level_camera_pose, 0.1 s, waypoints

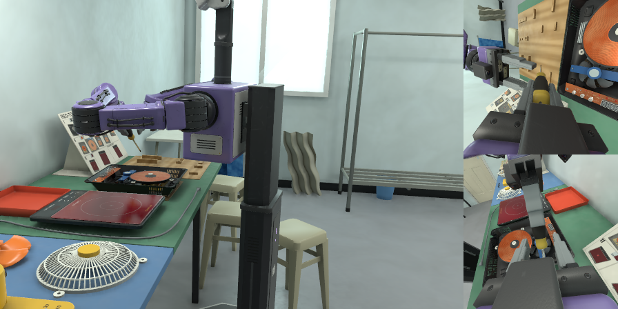R -402 303 1748, -24 46 -85, -96 0 28, 49. L -418 292 1694, 20 70 69, -20 71 -67, 29. Base. Camera 510, 1 22 98, 100 -4 0
R400576687476546415404500528049 L396573674520570569480571433029 B500500500

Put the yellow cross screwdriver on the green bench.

R398579682475546415404500528049 L396573674519570569480571433000
